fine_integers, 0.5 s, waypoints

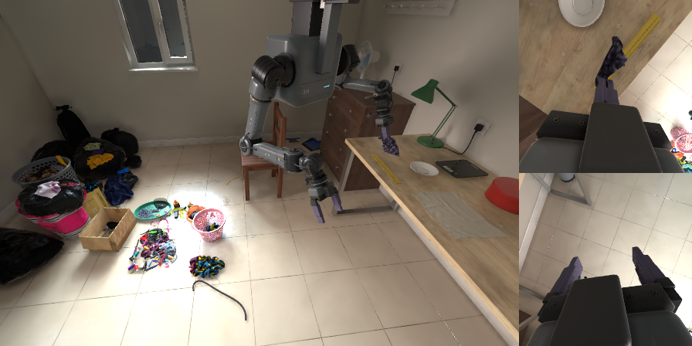R 445 -249 963, 57 0 -82, 0 -100 0, 94. L 245 507 984, 35 15 -93, -8 -98 -19, 2. Base. Camera 765 -820 1607, -65 47 -60, 59 81 0
44528,-24947,96330,-29977,-32,-9325,9400,24455,50683,98370,-29216,1630,-5111,197,0,0,0

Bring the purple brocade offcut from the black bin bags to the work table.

44531,-24947,96334,-29975,-30,-9326,9400,24192,55759,91197,-31182,1316,-4393,433,5,-3,0
